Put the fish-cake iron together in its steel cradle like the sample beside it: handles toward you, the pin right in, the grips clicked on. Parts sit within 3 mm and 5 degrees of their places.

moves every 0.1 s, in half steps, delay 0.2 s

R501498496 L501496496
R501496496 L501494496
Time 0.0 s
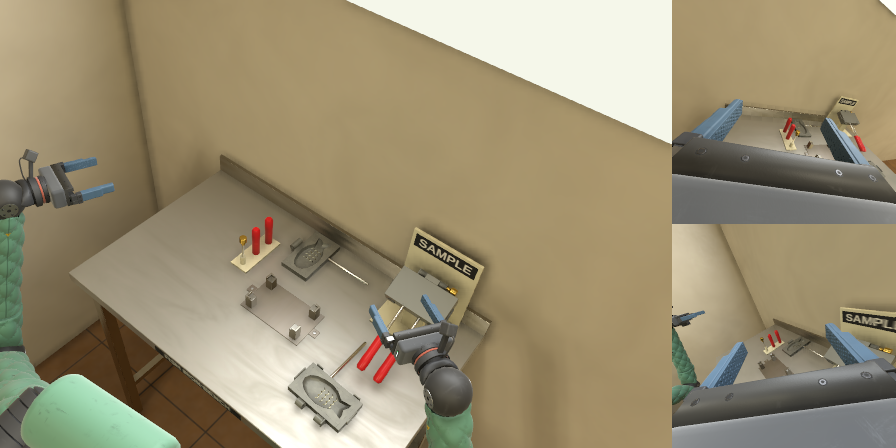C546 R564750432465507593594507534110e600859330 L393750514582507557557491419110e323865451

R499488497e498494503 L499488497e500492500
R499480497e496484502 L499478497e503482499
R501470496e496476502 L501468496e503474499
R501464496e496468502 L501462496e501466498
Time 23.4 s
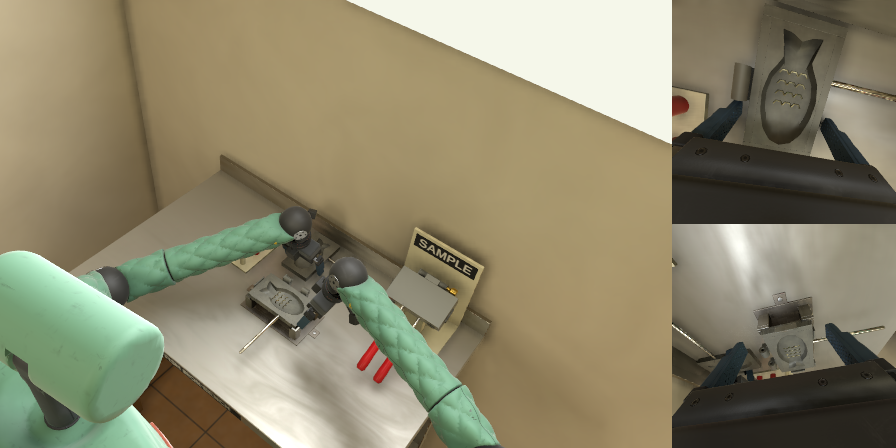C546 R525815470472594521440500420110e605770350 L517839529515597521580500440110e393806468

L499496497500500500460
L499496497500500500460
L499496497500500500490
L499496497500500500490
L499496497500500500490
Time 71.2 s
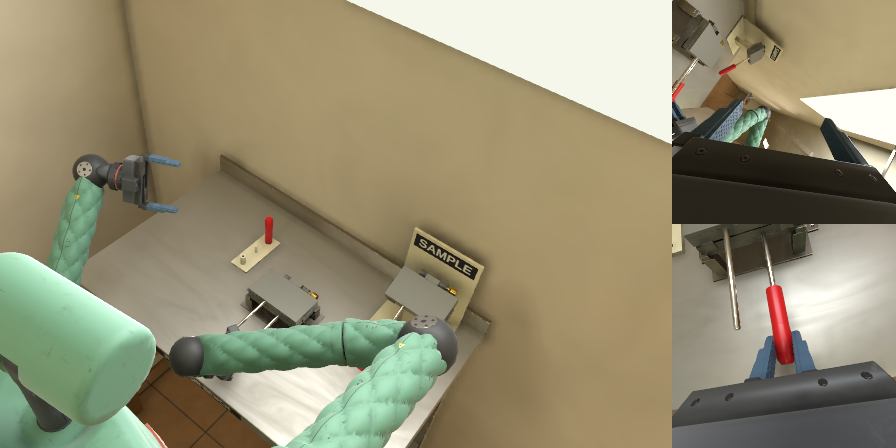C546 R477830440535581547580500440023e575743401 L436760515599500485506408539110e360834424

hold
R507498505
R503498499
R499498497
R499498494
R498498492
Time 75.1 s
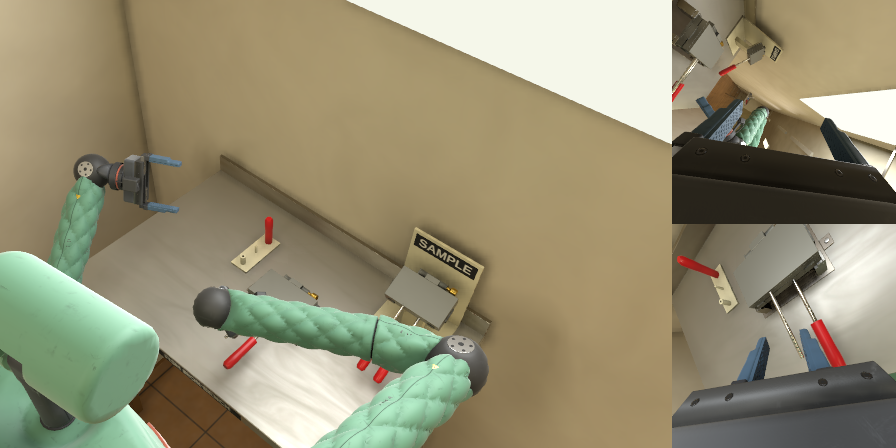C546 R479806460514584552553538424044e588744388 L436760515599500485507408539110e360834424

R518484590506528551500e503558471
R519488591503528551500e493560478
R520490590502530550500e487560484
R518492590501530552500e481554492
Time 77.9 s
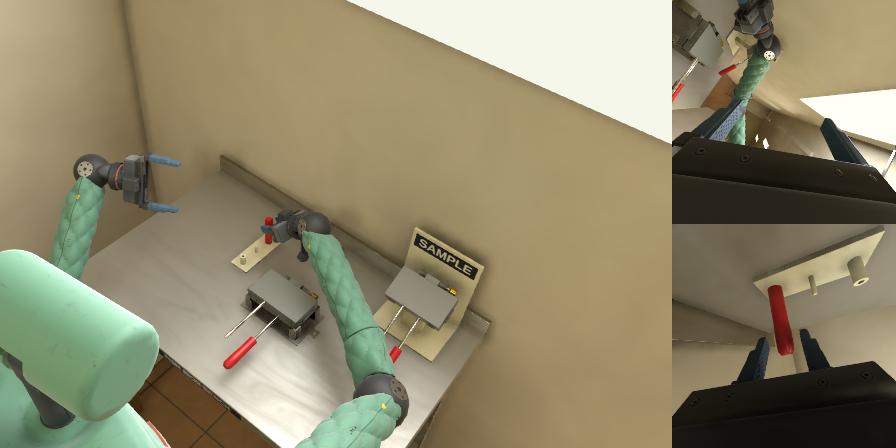C546 R489819545444560557429500430044e558786392 L436760516599500484506408539110e360834424

R496500502
hold
hold
R501496496498500499460
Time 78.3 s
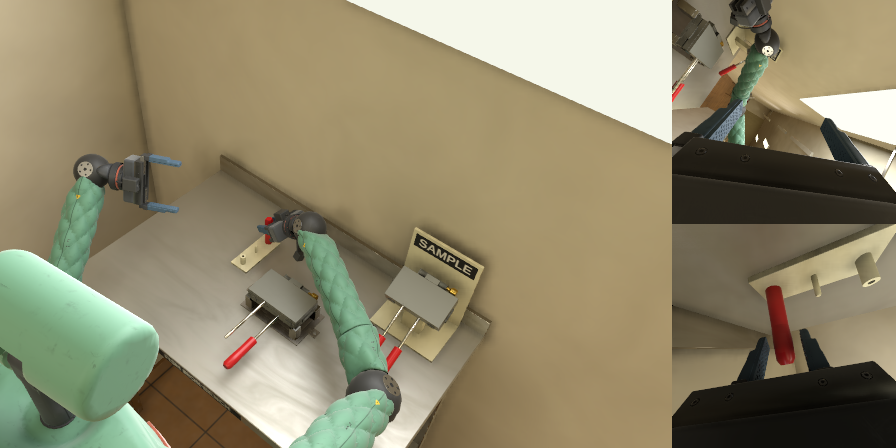C546 R487821548444560557429500430044e555786394 L436760515599500484506408539110e360834424

R501496496498500499460
R499494497500500500460
R499496497502500501460
R501496496500500500476
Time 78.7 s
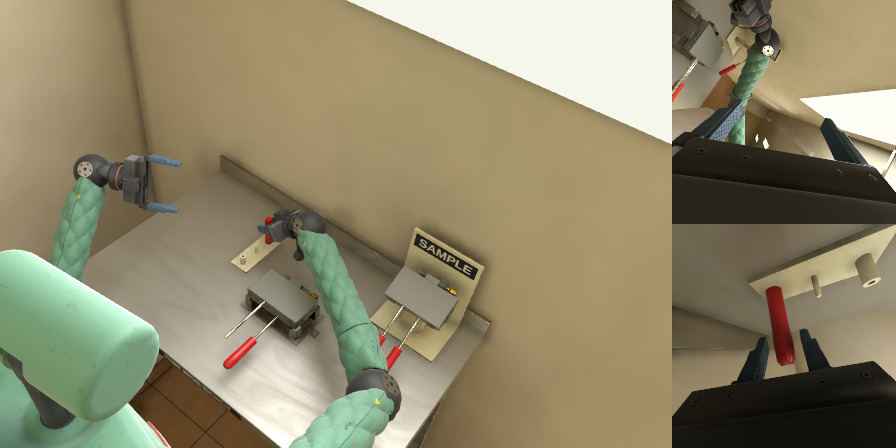C546 R487821548444561557429500430043e555786395 L436760515599500484506408539110e360834424

hold
hold
hold
hold
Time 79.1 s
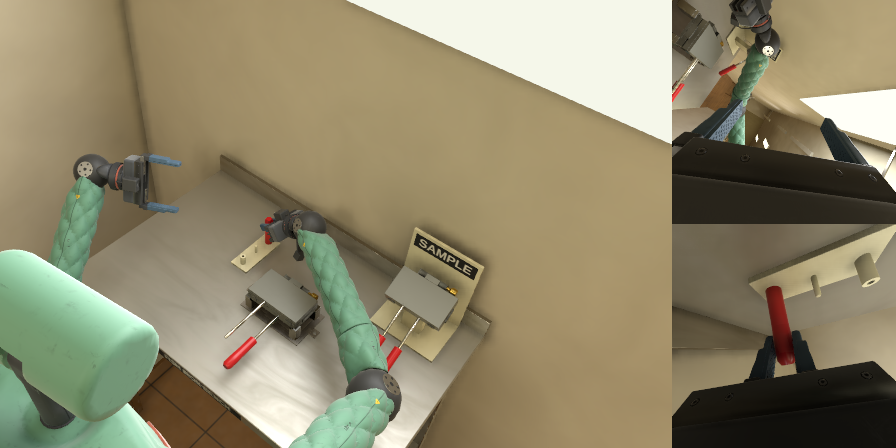C546 R487821548444561557429500430024e555786394 L436760515599500484506408539110e360834424

hold
R499494497
hold
R501494496
R501494496
hold
R499494497
R499486497
R501476496
R502458497502500501500
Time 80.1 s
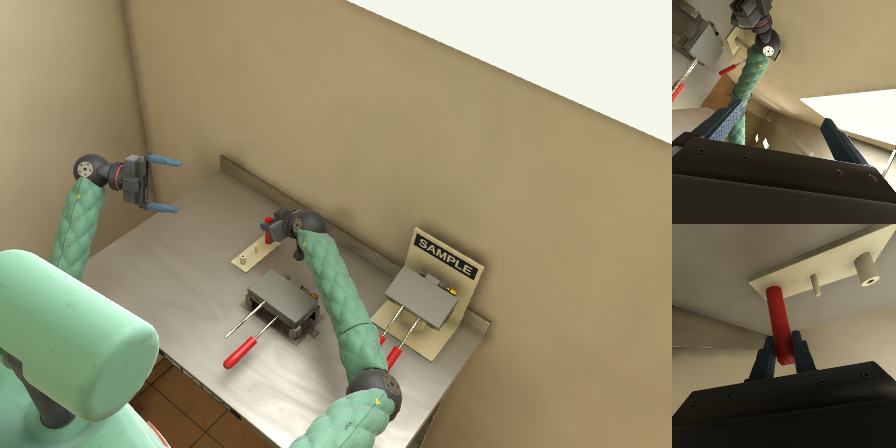C546 R487820547444561557429500430024e555785394 L436760515599500484506408539110e360834424

R502442497
R500432493501500498500
R497434483502496494500
R489438456505488482500
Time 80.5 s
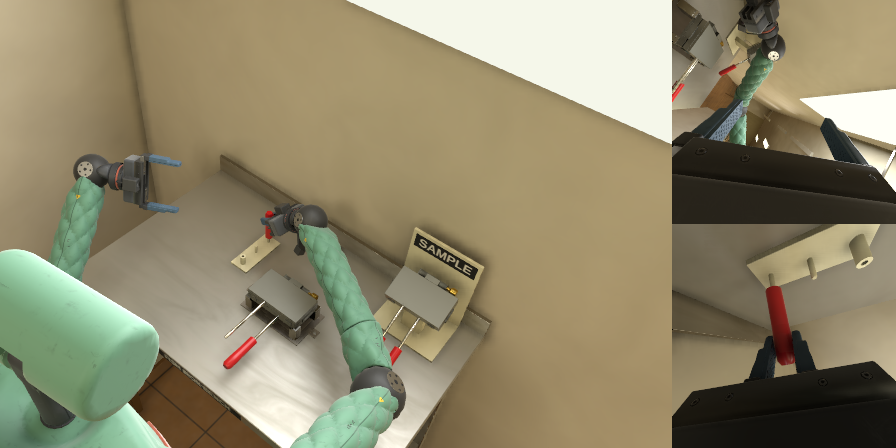C546 R487813548444560557428500430024e557783395 L436760515599500484506408539110e360834424

R481448426509480470500
R472456400510474461500
R468466388509470455500
R469474383509466452500e547446491
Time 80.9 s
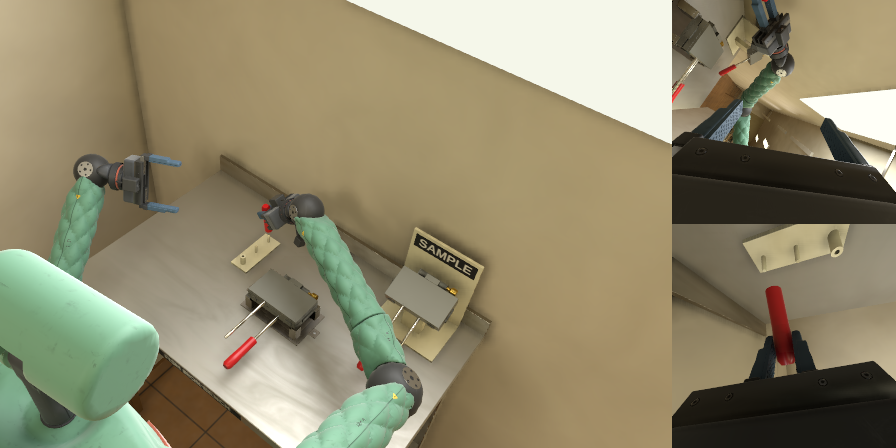C546 R485801539448565556435512425024e566776393 L436760516599500484506408539110e360834424

R467482382507464451500e542442495
R468488381504464452500e534444500
R467494380501462452500e527444504
R470498379500460454500e519444508
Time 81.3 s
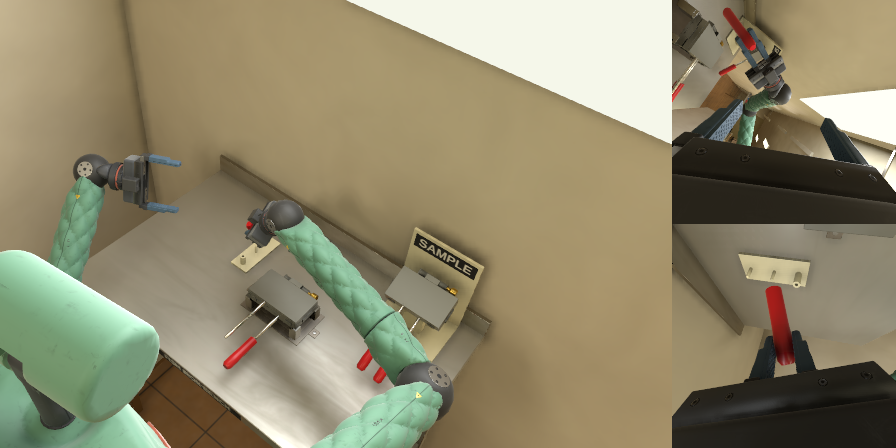C546 R478795515460577550462536415024e578766389 L436760515599500485506408539110e360834424

R468502378499458456500e514442512
R468504378496458456500
R468506381494458457500
R468510381492456458500e488450528
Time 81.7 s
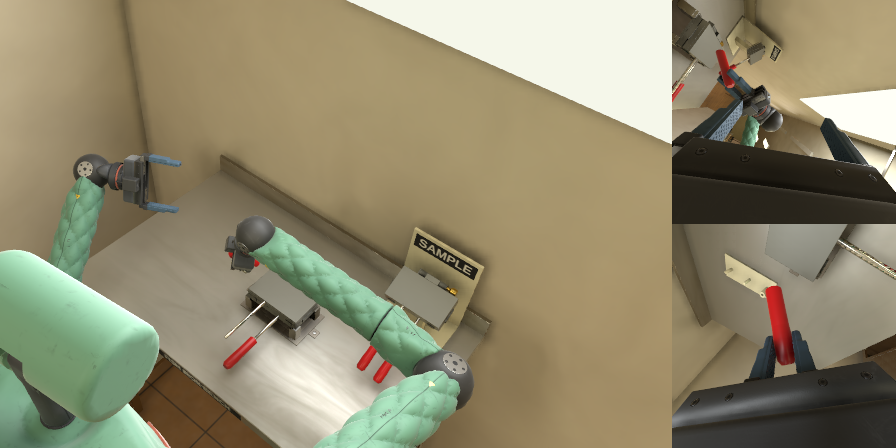C546 R472795490475587542501544410024e584753389 L436760515599500484506408539110e360834424

R466516377490454459500e483450532
R468522381487456462500e475452536
R470528382486456464500
R470534382485454463500
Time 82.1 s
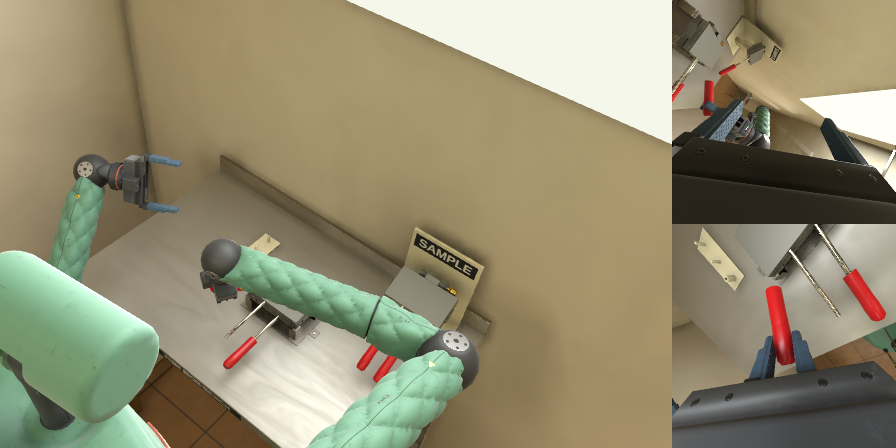C546 R465797465491594533541534415024e583742394 L436760515599500484506408539110e360834424

R472540386483456464500e452478545
R481546411485464473500e458486536
R495544448489474480500e470498523
R505536482494486488500
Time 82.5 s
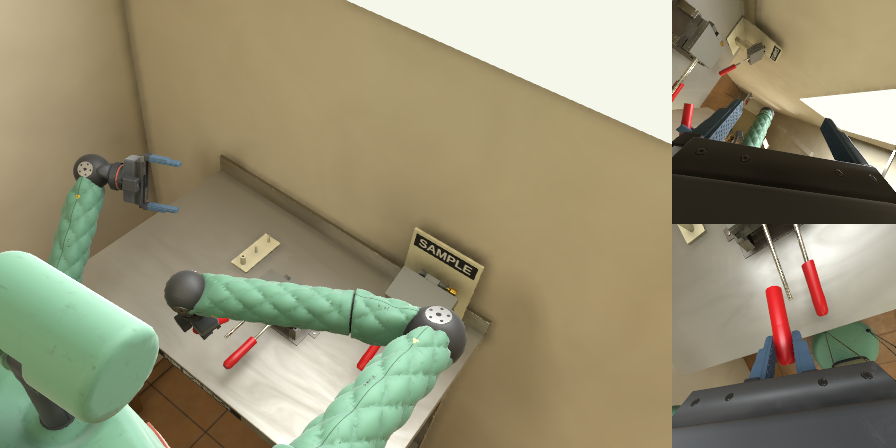C546 R459805441508597523572511432024e576735402 L436760515599500484506408539110e360834424

R509526501
R507514505
hold
hold
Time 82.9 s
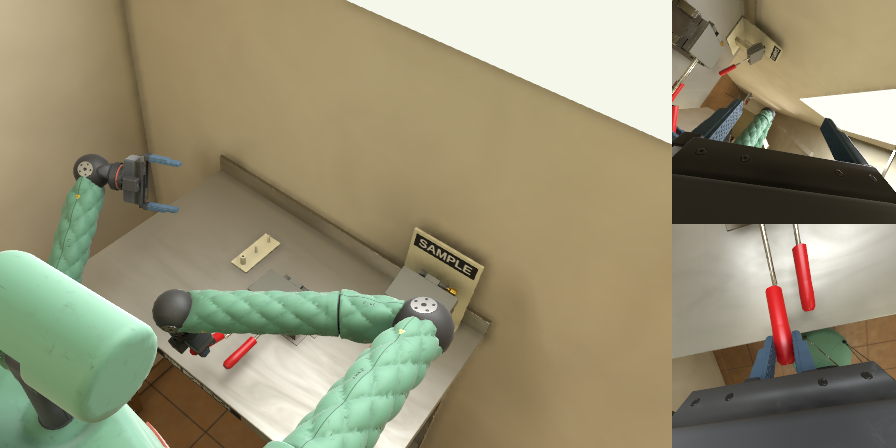C546 R459813436514597520581500441024e572735405 L436760516599500484506408539110e360834424

R499496497
hold
R504504501499502502500
R508512503
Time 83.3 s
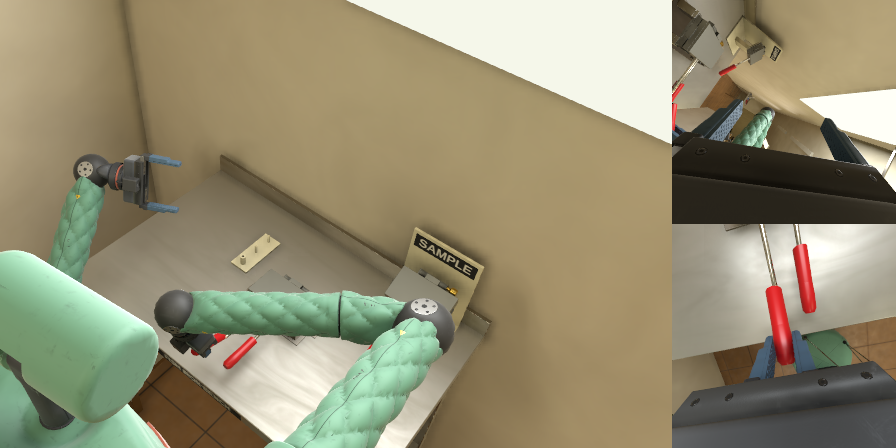C546 R459814436514597520581500441024e572736405 L436760515599500484506408539110e360834424

R506512502
R503508499
R502504501
R502504501
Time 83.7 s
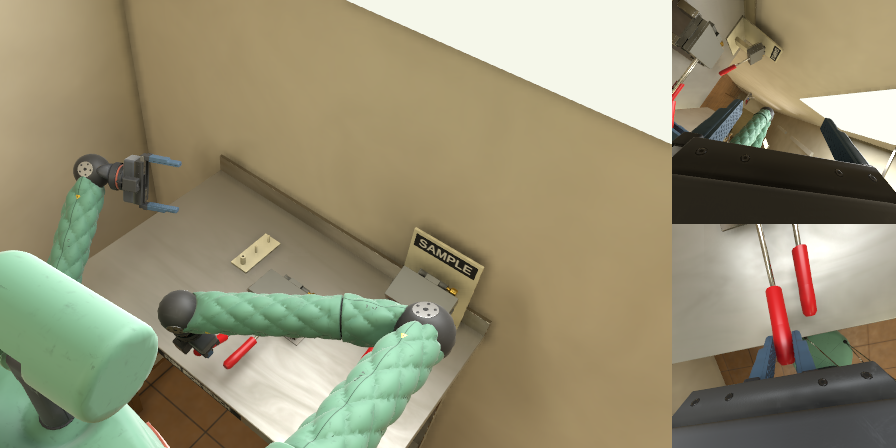C546 R460816437514597519580500440024e573737404 L436760515599500484506408539110e360834424

hold
R501502498
R501502498
R501506498504500498500
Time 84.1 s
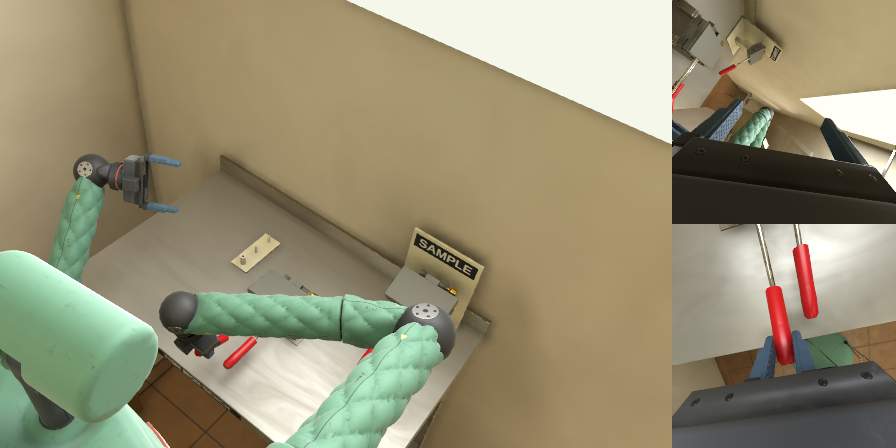C546 R461818438514597519580500440024e573738404 L436760515599500484506408539110e360834424

R499508497511500491500
R498512496519500486500
R499516497524500483500e466496525
R501516498525500481500e461490529
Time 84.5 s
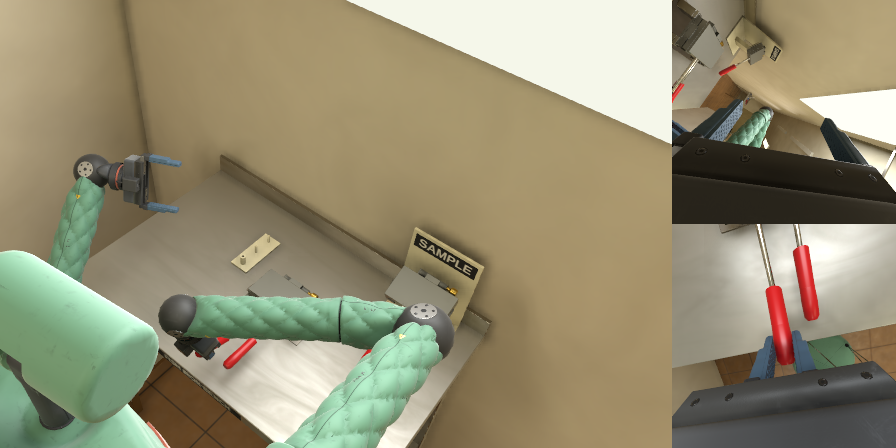C546 R461819438517596522580500440024e572738405 L436760515599500484507408539110e360834424

R503514499525500481500e460498526
R504512501523500484500e466500520
R503508499515500489500e478502514
hold
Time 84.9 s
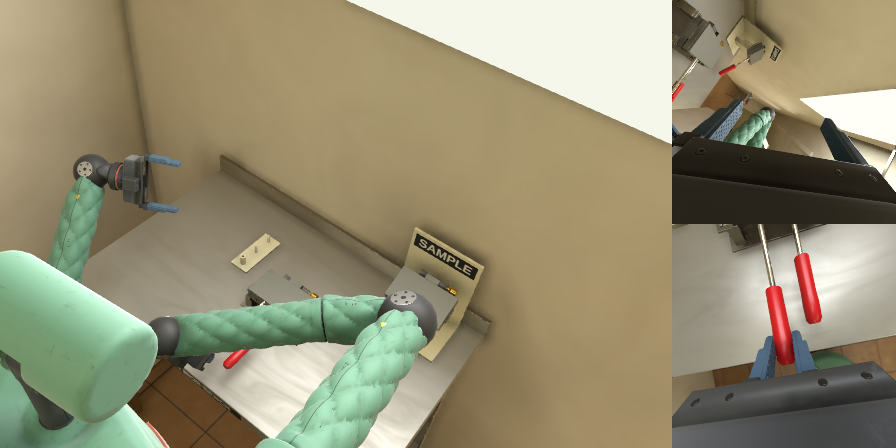C546 R461823438529587539580500440024e564737410 L436760516599500484506408539110e360834424

hold
hold
R501496498
hold
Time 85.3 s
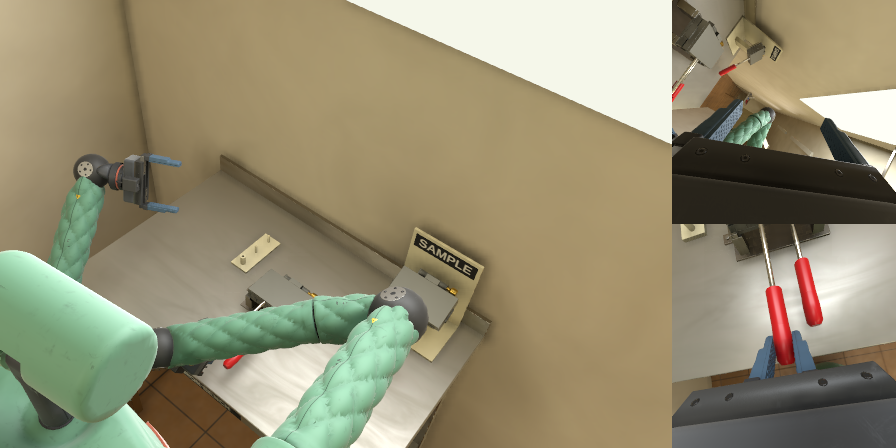C546 R461824438533583545580500440024e561737412 L436760515599500484506408539110e360834424

R501498498
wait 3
R505498503
R509498508
R514498515501498498500
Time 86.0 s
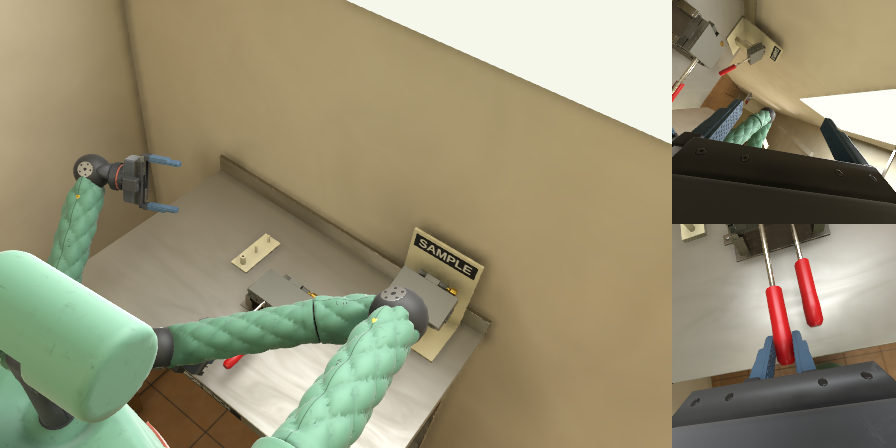C546 R461824439533583545580500440024e561737412 L436760515599500484506408539110e360834424

R518500520
R520500524503500499500
R520500524503500499500
R518500520e507488497
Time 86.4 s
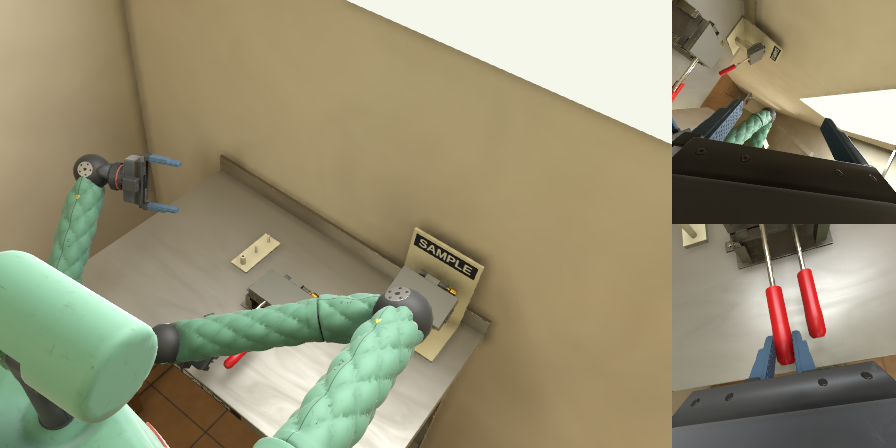C546 R464825443534582545580500441024e563736411 L436760515599500484506408539110e360834424

R514498515
R511498512
R510498510
R509498508
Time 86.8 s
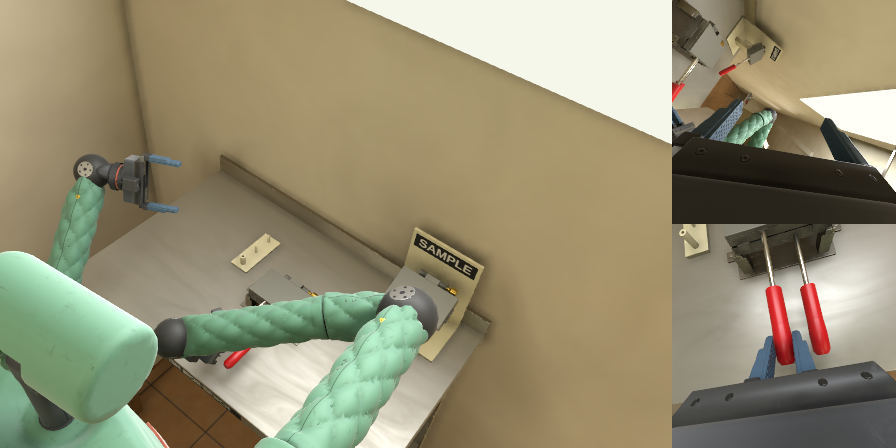C546 R468825447534582546580500440024e565734410 L436760515599500484506408539110e360834424

R510500510
R509500511501500498500
hold
R509500508
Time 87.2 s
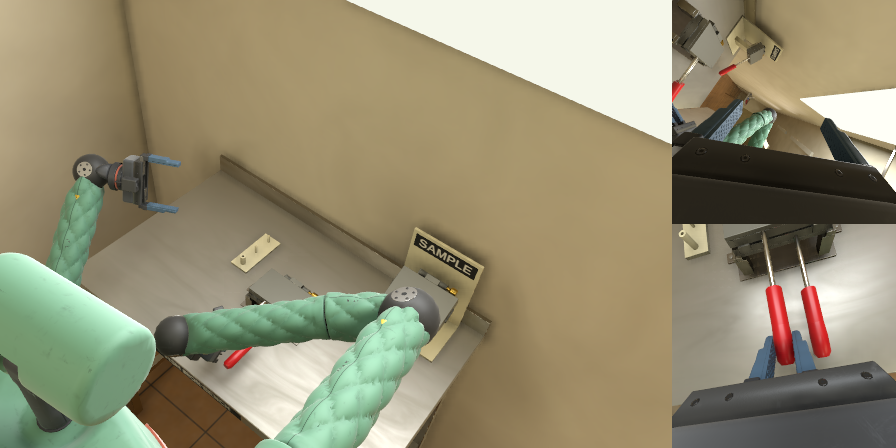C546 R468825448534582546580500441024e566733410 L436759515599500485506408539110e360834424

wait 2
R508500503
R507500497
R507500493
R505500489
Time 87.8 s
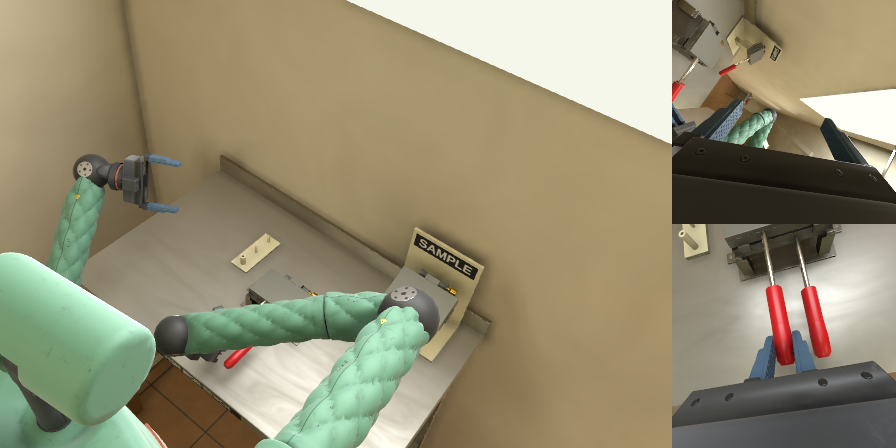C546 R468825448534582546580500440024e566734410 L436760515599500484506408539110e360834425

R505498489
R504498488
hold
hold
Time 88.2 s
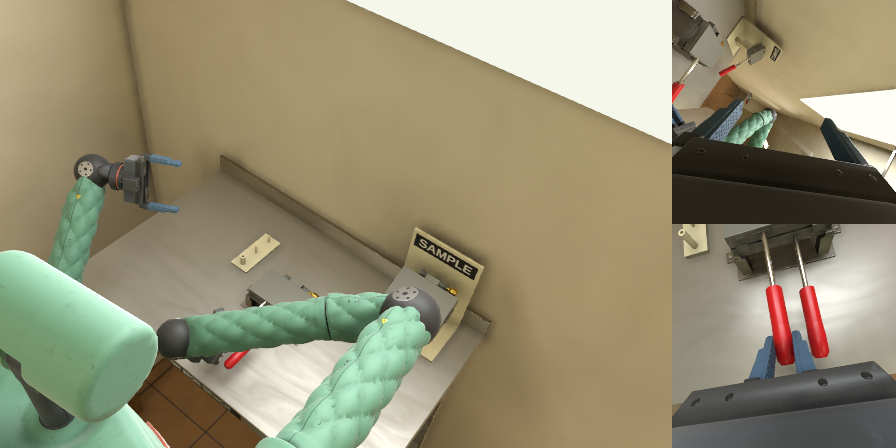C546 R469825447534582547581500442024e566734409 L436760516599500484507408539110e360834425

hold
R501496496
R497496501
R496496502
R496498502
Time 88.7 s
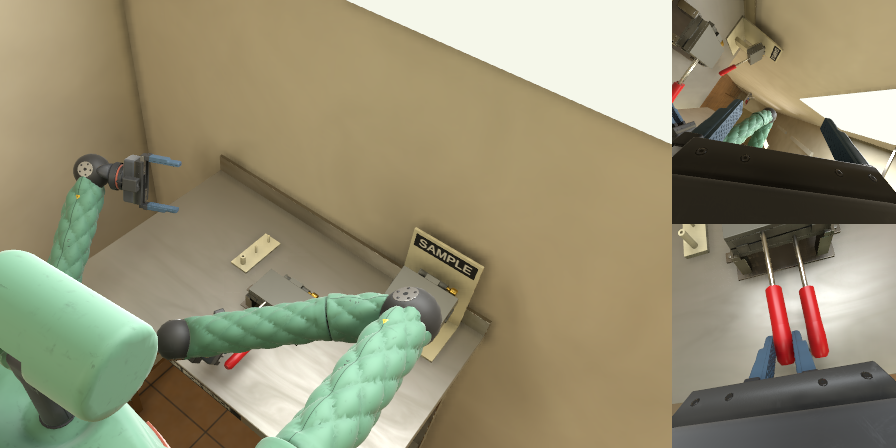C546 R469825447534582547581500441024e566734409 L436760516599500484506408539110e360834424

R497504501
R498506499
R499504497
R501502498
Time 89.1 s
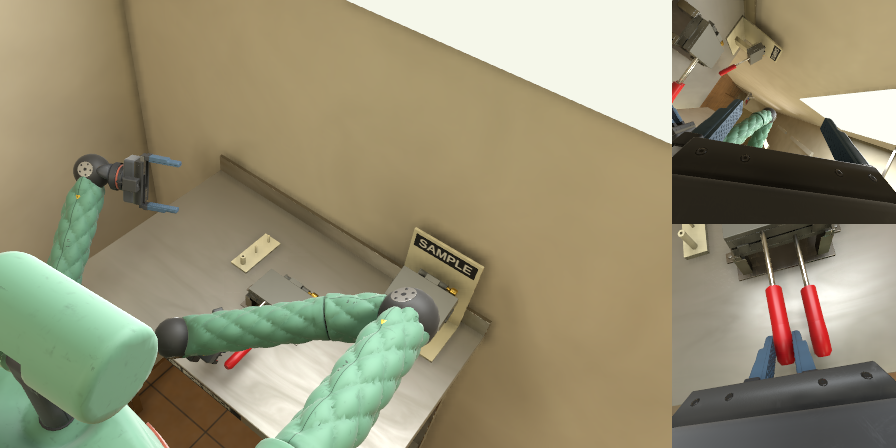C546 R468825447535582546580500440024e565735410 L436760515599500484506408539110e360834424

hold
hold
R499498497500500500500
hold
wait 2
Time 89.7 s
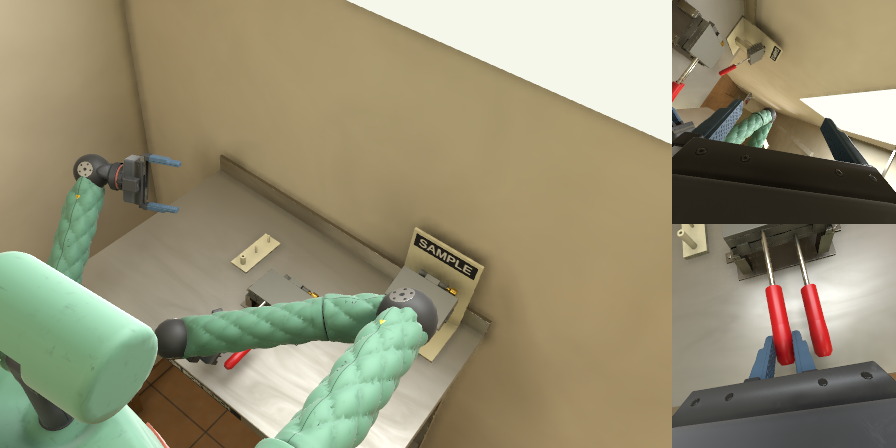C546 R468826447535581546580500440024e565735410 L436760515599500484506408539110e360834424

R499496497
hold
hold
hold
R499496497500500500500
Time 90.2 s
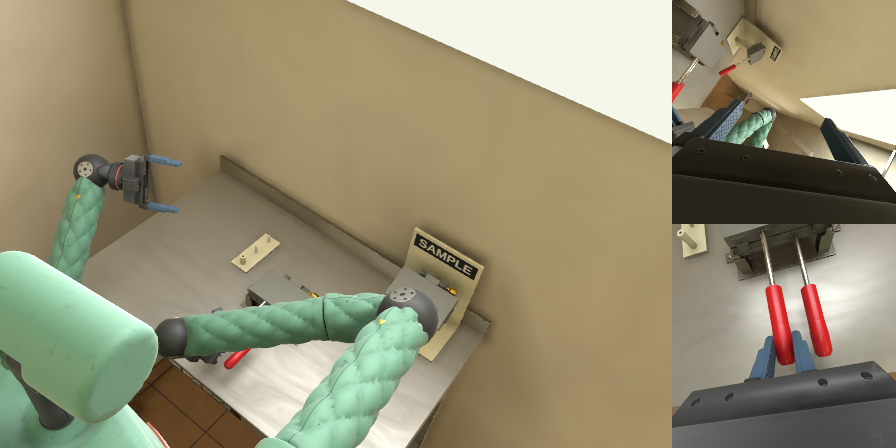C546 R468825447535582546580500440024e565735410 L436760515599500484506408539110e360834424

hold
hold
hold
R499498497500500500515
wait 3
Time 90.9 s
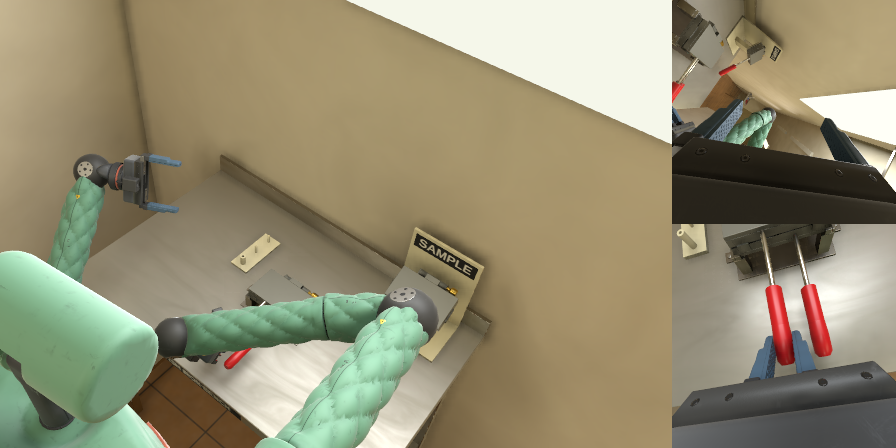C546 R468825447535582546580500440024e565735410 L436760515599500484506408539110e360834424

hold
hold
R501492496
R499484494502498501500
R497468491
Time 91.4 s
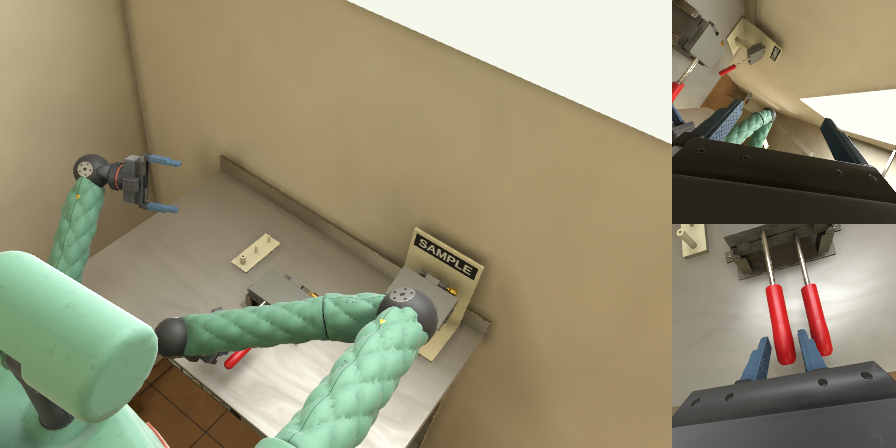C546 R468825447535582546580500440039e565735410 L436760515599500484506408539110e360834424

R493452485501498498540
R489438480501500498540e498468506
R484432474500500500540e495468507
R475420463500500500540e490464510
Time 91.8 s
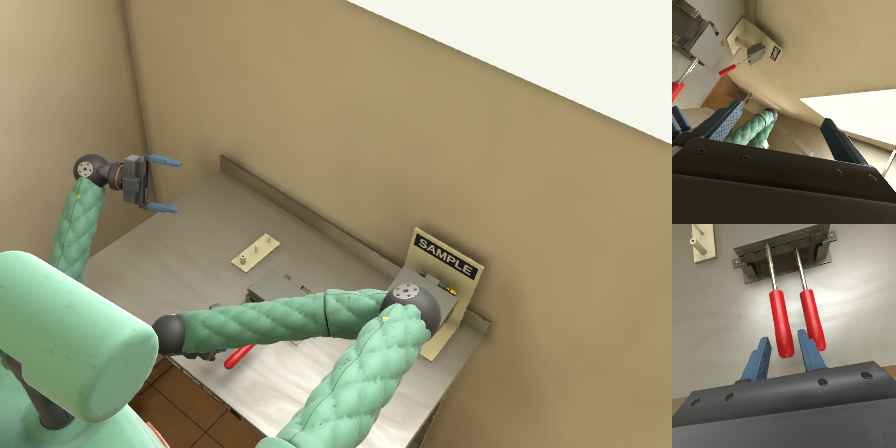C546 R467818445534581547581500441049e566732410 L436760515599500484506408539110e360834424

R468416456500500500532
R471432461
R479454471e481464514
R491478484e486466510
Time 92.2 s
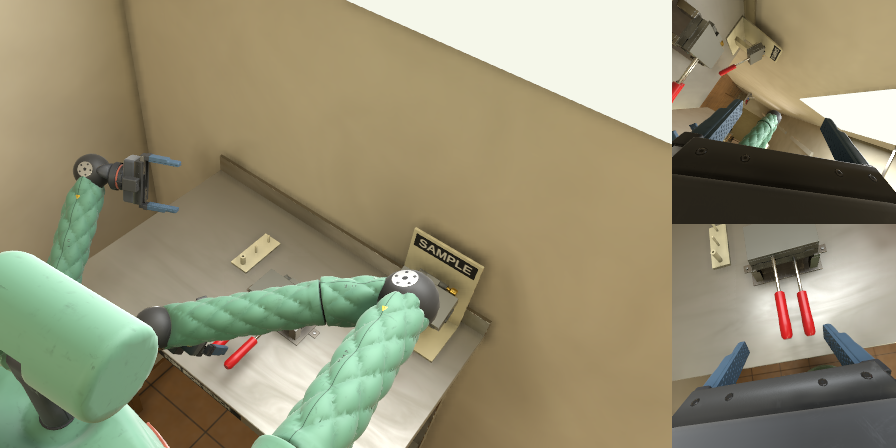C546 R461802438534581547581500441110e563724412 L436760515599500484506408539110e360834424

Re498482503
hold
R501496498
hold
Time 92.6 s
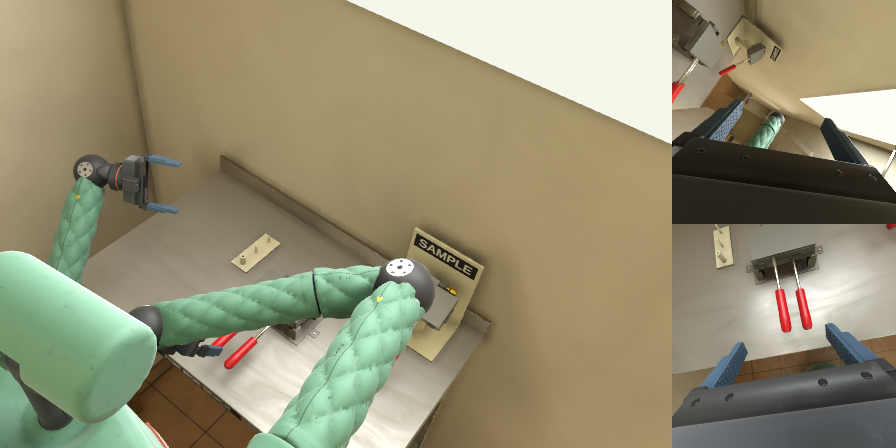C546 R459798435534581547581500441110e561719414 L436760515599500484506408539110e360834424

hold
hold
hold
hold
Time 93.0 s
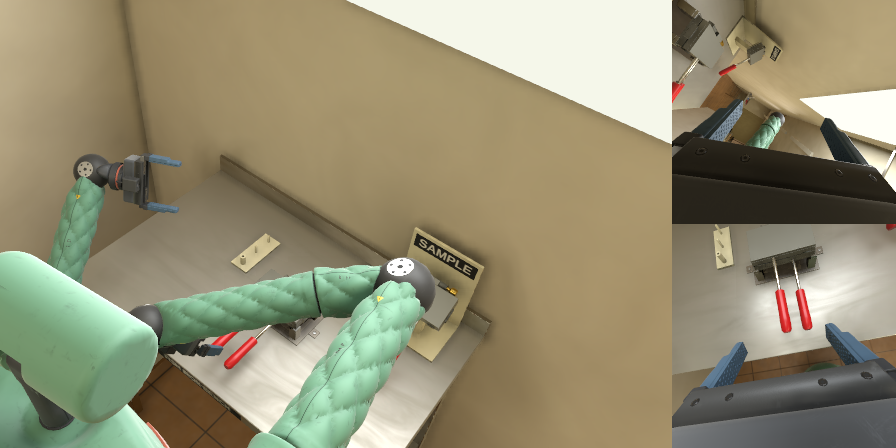C546 R459798435534581547581500441110e560718414 L436760515599500484506408539110e360834424

hold
hold
hold
hold
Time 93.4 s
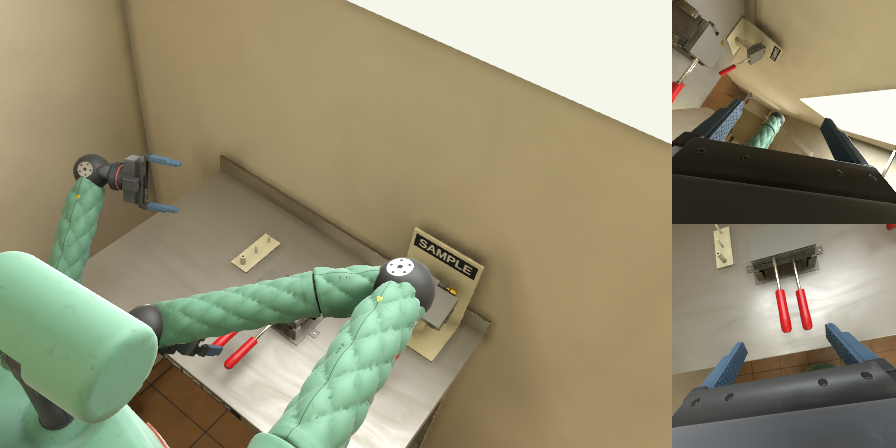C546 R459798435534581547581500441110e560718414 L436760515599500484506408539110e360834424

done
